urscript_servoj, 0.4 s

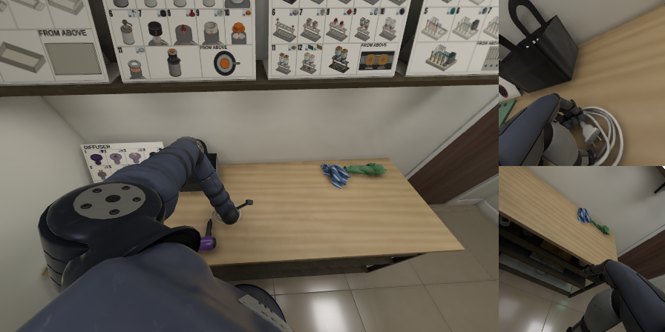R joints -21 119 -49 112 -121 -25 -157, 313 -482 282, 0 0 -100, 87 50 0, 96, tips 15 -12 123, 21 106 124, 4 106 125, -13 107 122, -28 104 102. L joints 60 38 -141 88 -156 64 -6, 365 375 16, 6 -2 -100, -37 -93 0, 46, tips 15 -16 124, 21 -78 126, 4 -78 125, -13 -78 121, -27 -80 109. Torso joints 937. Base. Head 37 49. Camera 112 47 846, 53 40 -75, 61 -80 0
servoj([-0.3580, 2.0841, -0.8592, 1.9493, -2.1191, -0.4302, -2.7417]) # right
rq_move(0) # right
set_thumb([0.015, -0.012, 0.123]) # right
set_index([0.021, 0.106, 0.124]) # right
set_middle([0.004, 0.106, 0.125]) # right
set_ring([-0.013, 0.107, 0.122]) # right
set_little([-0.028, 0.104, 0.102]) # right
servoj([1.0437, 0.6713, -2.4545, 1.5281, -2.7151, 1.1138, -0.1098]) # left
rq_move(132) # left
set_thumb([0.015, -0.016, 0.124]) # left
set_index([0.021, -0.078, 0.126]) # left
set_middle([0.004, -0.078, 0.125]) # left
set_ring([-0.013, -0.078, 0.121]) # left
set_little([-0.027, -0.080, 0.109]) # left
set_torso([0.937])
set_base([0.000, 0.000, 0.0000])
set_head([0.6498, 0.8507])

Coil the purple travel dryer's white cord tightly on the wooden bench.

servoj([-0.3596, 2.0844, -0.8562, 1.9493, -2.1194, -0.4286, -2.7399]) # right
servoj([1.0553, 0.6865, -2.5154, 1.5432, -2.8689, 1.0616, -0.1541]) # left
rq_move(128) # left
set_thumb([0.014, -0.016, 0.125]) # left
set_index([0.021, -0.076, 0.125]) # left
set_middle([0.004, -0.082, 0.126]) # left
set_ring([-0.013, -0.078, 0.122]) # left
set_base([0.000, 0.000, -0.0005])
